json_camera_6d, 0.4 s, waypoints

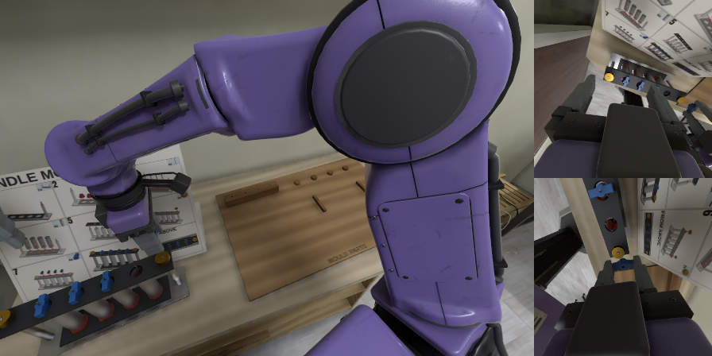R -221 117 432, 1 72 69, -39 -63 67, 37. L -453 118 341, 0 73 69, 83 -38 41, 94. Base. Head -34 43. Camera 1426, 0 -73 -69
{"right": {"position": [-0.221, 0.117, 0.432], "rotation": [-0.920, 0.276, -0.278, -0.391, -0.631, 0.670], "gripper": 0.037}, "left": {"position": [-0.453, 0.118, 0.341], "rotation": [-0.560, -0.569, 0.602, 0.828, -0.384, 0.408], "gripper": 0.094}, "base": [0.000, 0.000, 0.000], "head": [-0.595, 0.757]}

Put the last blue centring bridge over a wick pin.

{"right": {"position": [-0.269, 0.141, 0.405], "rotation": [-0.906, 0.292, -0.306, -0.423, -0.624, 0.657], "gripper": 0.027}, "left": {"position": [-0.454, 0.118, 0.341], "rotation": [-0.560, -0.569, 0.602, 0.828, -0.385, 0.408], "gripper": 0.094}, "base": [0.000, 0.000, 0.000], "head": [-0.594, 0.757]}
